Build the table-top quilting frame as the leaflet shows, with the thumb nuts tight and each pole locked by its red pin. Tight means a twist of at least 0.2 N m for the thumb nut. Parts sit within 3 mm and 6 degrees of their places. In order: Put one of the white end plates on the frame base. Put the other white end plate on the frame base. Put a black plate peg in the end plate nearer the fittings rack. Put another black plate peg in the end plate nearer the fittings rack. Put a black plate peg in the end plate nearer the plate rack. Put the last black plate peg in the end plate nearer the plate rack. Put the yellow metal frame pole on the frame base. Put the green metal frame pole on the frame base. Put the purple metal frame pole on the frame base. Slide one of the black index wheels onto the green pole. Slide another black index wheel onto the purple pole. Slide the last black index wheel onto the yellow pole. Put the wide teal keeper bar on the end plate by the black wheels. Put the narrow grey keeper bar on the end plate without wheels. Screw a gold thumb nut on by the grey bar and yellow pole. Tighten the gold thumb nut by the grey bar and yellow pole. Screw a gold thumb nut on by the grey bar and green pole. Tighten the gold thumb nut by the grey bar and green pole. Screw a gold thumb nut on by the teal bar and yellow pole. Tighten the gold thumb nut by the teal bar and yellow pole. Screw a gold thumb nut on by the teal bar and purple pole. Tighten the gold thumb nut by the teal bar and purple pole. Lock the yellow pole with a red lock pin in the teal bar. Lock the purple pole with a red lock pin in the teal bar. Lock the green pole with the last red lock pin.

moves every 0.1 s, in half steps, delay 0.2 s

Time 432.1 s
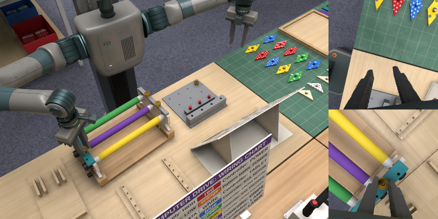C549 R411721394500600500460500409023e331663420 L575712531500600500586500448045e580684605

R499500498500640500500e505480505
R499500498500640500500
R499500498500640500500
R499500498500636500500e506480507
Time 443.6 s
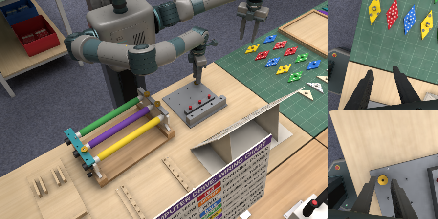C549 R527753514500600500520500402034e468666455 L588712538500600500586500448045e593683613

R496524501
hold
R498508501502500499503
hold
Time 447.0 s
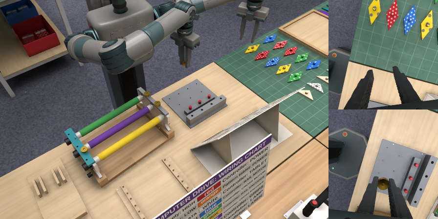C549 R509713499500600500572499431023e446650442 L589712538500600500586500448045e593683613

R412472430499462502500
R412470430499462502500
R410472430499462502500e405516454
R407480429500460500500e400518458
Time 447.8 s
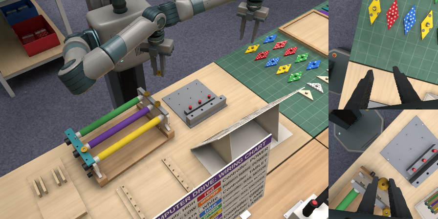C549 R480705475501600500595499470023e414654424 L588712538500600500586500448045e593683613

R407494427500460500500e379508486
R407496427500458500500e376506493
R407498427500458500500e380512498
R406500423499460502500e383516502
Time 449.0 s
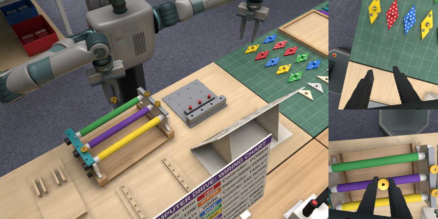C549 R435704438501600500592499539023e355660424 L588712538500600500586500448045e593683613

R407498429498458501500e420518533
R405498428498460501500
R403500430498460501500
R410500430498466501500e444530525
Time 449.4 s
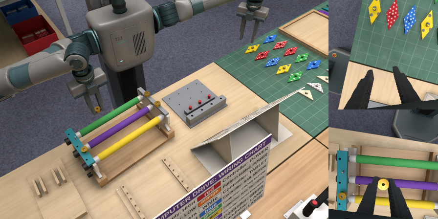C549 R420703426500600501580499559023e340664429 L588712538500600500586500448045e593683613

R421502436498472501500
R436508446499480502500
R452512459499486502500
R468514473499490502500
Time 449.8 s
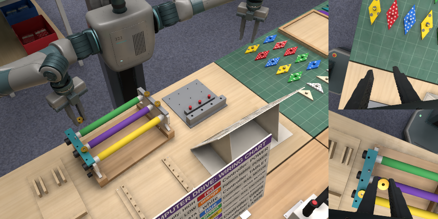C549 R406704414501600500566499575023e329669433 L588712538500600500586500448045e593683613

R479512485
R488508495
hold
hold
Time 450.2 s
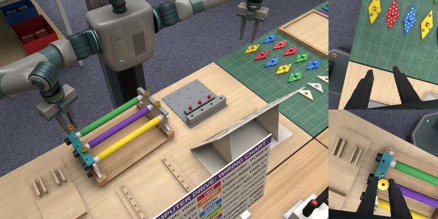C549 R399706408500600500561500579023e326672435 L588712538500600500586500448045e593683613

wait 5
R501498502499500498500
hold
hold
R499500502
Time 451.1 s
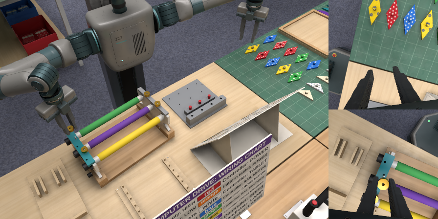C549 R399707408500600500561500579023e326672435 L588712538500600500586500448045e593683613

hold
hold
R499508502
R499516504
R499526504
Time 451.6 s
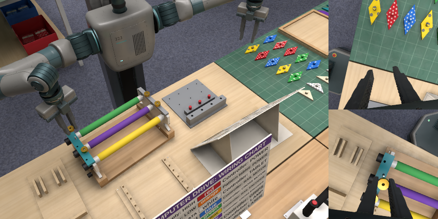C549 R399707408500600500561500579023e325672435 L588712538500600500586500448045e593683613

R499528504
R499526504
R499524504
R499522504
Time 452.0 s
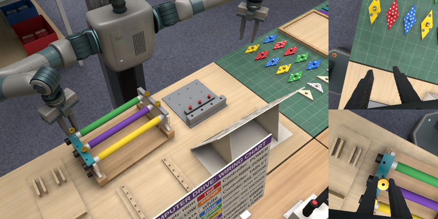C549 R399711408500600500561500579023e324674435 L588712538500600500586500448045e593683613

R499520502
R498520501
R498518501
hold
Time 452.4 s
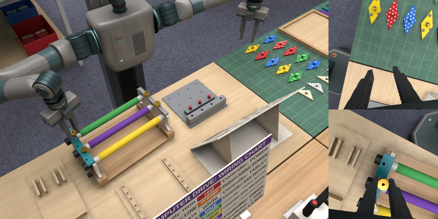C549 R399715409500600500561500579023e324676436 L588712538500600500586500448045e593683613

R499506502
hold
hold
hold
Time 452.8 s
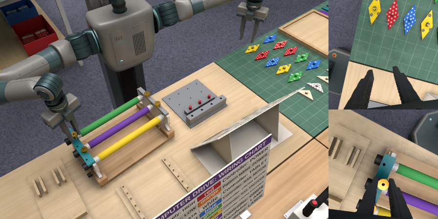C549 R399717408500600500561500579023e323677436 L588712538500600500586500448045e593683613

R498498501
R498500499
R499502498
R500506500
R500506500e502496499
R501506502
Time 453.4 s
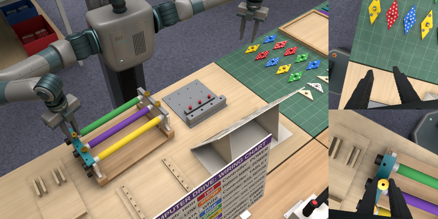C549 R399718408500600500561500579023e323677436 L588712538500600500586500448045e593683613

R499504502
hold
hold
hold
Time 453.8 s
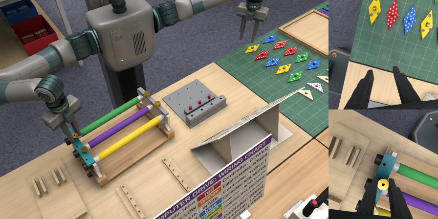C549 R399719408500600500561500579023e323677436 L588712538500600500586500448045e593683613

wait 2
R498500501
R498502501
hold
R499502502
R499502502
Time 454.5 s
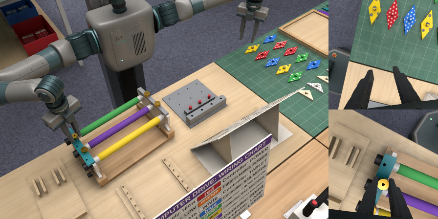C549 R399720408500600500561500579023e323677436 L588712538500600500586500448045e593683613

hold
hold
R498500501500522500500
R498500501500548500500
R499500502500582500500
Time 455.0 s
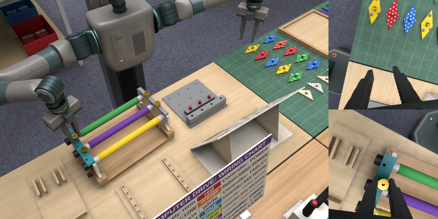C549 R399720408500600500561500579023e322677436 L588712538500600500586500448045e593683613

R501500502500608500500e502492501
R501500502500626500500
R501500502500634500500
R500502500500636500500
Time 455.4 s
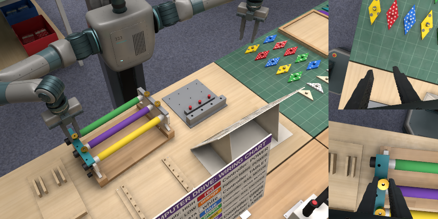C549 R399720408500600500586500551023e322677436 L588712538500600500586500448045e593683613

R500502500500636500500e501490502
R501502502499636498500
R501502502499636498500
R501502502499636498500
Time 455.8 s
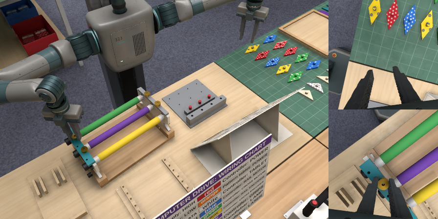C549 R399720408500600500597500476023e323676436 L588712538500600500585500448045e593683613

R500502500501636498500e500492500
R500502500501638498500
R500502500499638498500
R502502499499638498500e501492502
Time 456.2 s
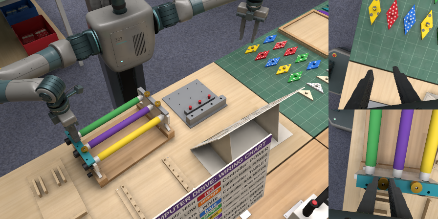C549 R399720408499600500552500415023e323675437 L588712538500600500585500448045e593683613

R502502499499636498500
R502502499499636498500
R501502498499636498500e501492502
R501502498499636498500
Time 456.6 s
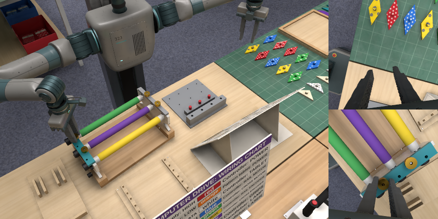C549 R399720408500600500476500403023e322673437 L588712538500600500585500448045e593683613

R501502498499636498500
R501502498499638498500e501490502
R501502498499638498500
R500502500499638498500
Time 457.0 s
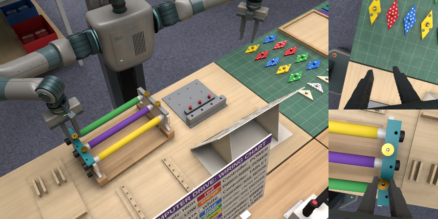C549 R399720408500600500415500448023e322672438 L588712538500600500586500448045e593683613

R499502498500636500500
R499502498500636500500e501490504
R499502498500636500500
R499502498498636501500
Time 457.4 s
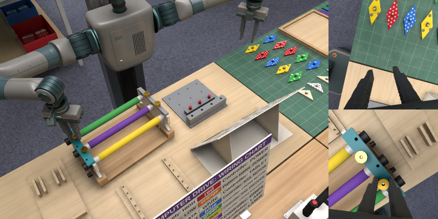C549 R399720408500600500403500524023e322671438 L588712538500600500586500448045e593683613

R499502498498634501500
R498500499500616500500e501490502
R498500501500590500500
R500500500500556500500
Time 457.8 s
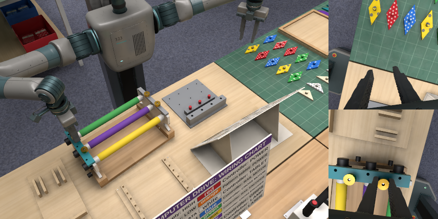C549 R399720408500600500448500585023e322669439 L588712538500600500586500448045e593683613

R500500500498528501500
hold
hold
hold
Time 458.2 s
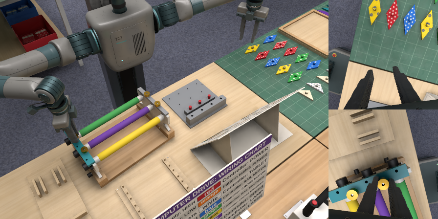C549 R399720408500600500486500599023e322668439 L588712538500600500586500448045e593683613

hold
R498500499500498500515
R498500499500498500511
R498500501
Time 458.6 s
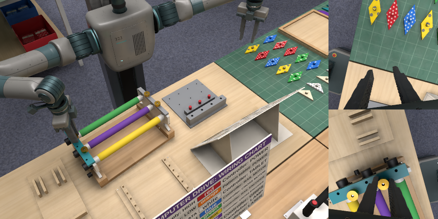C549 R399720408500600500487500599024e322668439 L588712538500600500586500448045e593683613

hold
hold
R499498502500500500506
hold
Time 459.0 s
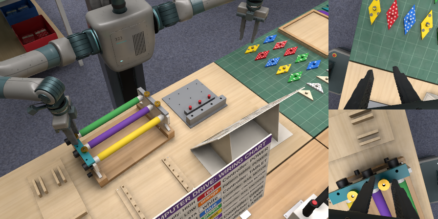C549 R399720408500600500487500599038e322668439 L588712538500600500586500448045e593683613

hold
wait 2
R498498501498478499500
R498498501498454499500
R499500502500418500500
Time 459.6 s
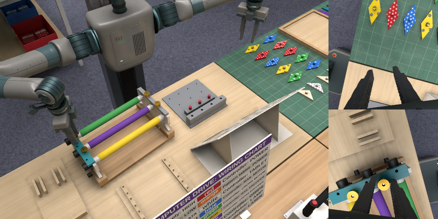C549 R399720408500600500487500599034e322668439 L588712538500600500586500448045e593683613

R499500502500392500500e503504495
R501500502500374500500
R498498501500366500500
R499498502500364500500
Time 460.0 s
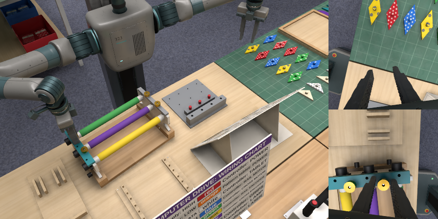C549 R399720408500600500451500587034e322669439 L588712538500600500586500448045e593683613

R498498501500364500500e503506497
R499498502500364500500
R499498502500364500500
R499498502500364500500
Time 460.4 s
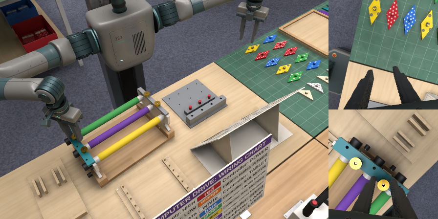C549 R399720408500600500404500528034e322671438 L588712538500600500586500448045e593683613

R500500500500364500500e501504498
R500500500499362498500
R501498502499362498500
R499498502500364500500
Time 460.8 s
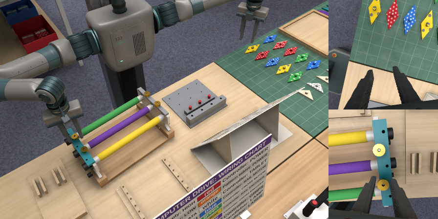C549 R399720408500600500412500452034e322672438 L588712538500600500586500448045e593683613

R499498502500364500500e503506495
R499498502500364500500
R499498502500364500500
R499500502500364500500e501506498
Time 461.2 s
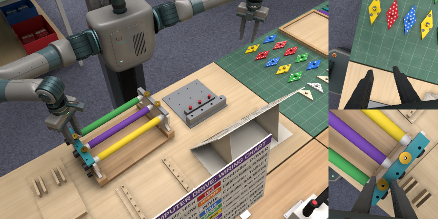C549 R399720408500600500472500404034e322673437 L588712538500600500586500448045e593683613

R499500502500364500500
R499498502500364500500
R499496502500362500500e503504495
R498498501500362500500
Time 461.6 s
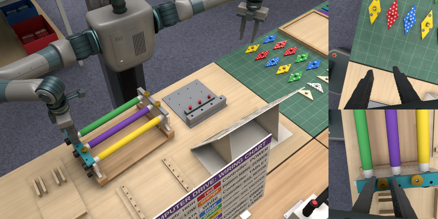C549 R399720408500600500548500412034e322674437 L588712538500600500586500448045e593683613

R498498501500364500500
R499500502500364500500
R499500502500364500500e503506497
R499500502500364500500
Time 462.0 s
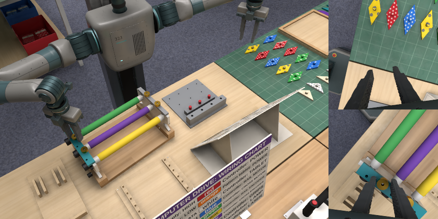C549 R399720408500600500596500472034e322676436 L588712538500600500586500448045e593683613

R498498501500368500500
R498496501500386500500
R498498501500410500500e503500497
R499500502500444500500
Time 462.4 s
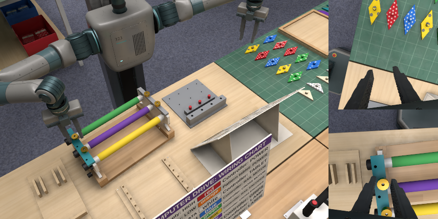C549 R399720408500600500588500548034e323677436 L588712538500600500586500448045e593683613

hold
R499498502500490500500
hold
hold
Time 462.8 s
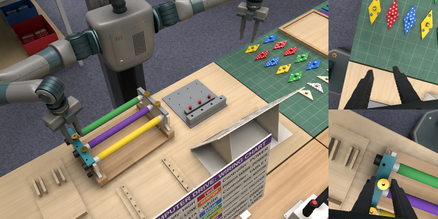C549 R399720408500600500562500579034e323677436 L588712538500600500586500448045e593683613

hold
R499500502498500501466
hold
hold
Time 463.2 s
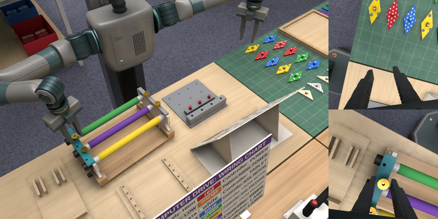C549 R399720408500600500561500579032e323677436 L588712538500600500586500448045e593683613

hold
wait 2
R498498501500522500500
R498498501500548500500
R498498501499582498500
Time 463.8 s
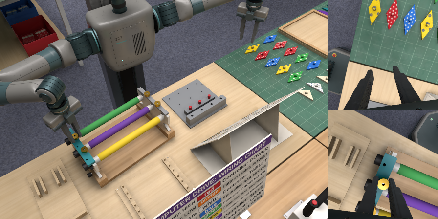C549 R399720408500600500561500579023e323677436 L588712538500600500586500448045e593683613

R501498502500608500500
R501498502500626500500e501490502
R501498502500634500500
R501498502499636498500
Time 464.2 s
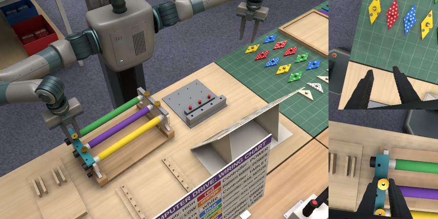C549 R399720408500600500586500551023e323677436 L588712538500600500586500448045e593683613

R501498502499636498500
R501500502499636498500e501490502
R500500500499636498500
R500500500499638498500
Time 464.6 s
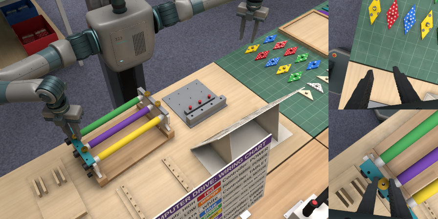C549 R399720408500600500597500476023e323676436 L588712538500600500585500448045e593683613

R500500500499638498500
R500500500499638498500e501492502
R502500499499636498500
R502500499499636498500
